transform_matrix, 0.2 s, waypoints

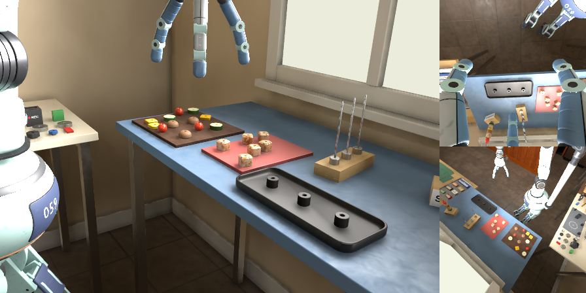R 382 -145 311, 0 0 -100, 0 100 0, 142, tips 0 -82 147, 71 41 147, -71 41 147. Base. Camera 387 -782 405, 4 94 -35, 100 -4 3
matrix: -1.000 0.000 0.000 0.382 0.000 1.000 -0.001 -0.145 0.000 -0.001 -1.000 0.311; gripper: 0.142; thumb: 0.000 -0.082 0.147; index: 0.071 0.041 0.147; middle: -0.071 0.041 0.147
base: 0.000 0.000 0.000

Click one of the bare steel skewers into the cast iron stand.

matrix: -1.000 0.000 0.000 0.382 0.000 1.000 0.000 -0.145 0.000 0.000 -1.000 0.311
base: 0.032 -0.030 0.075
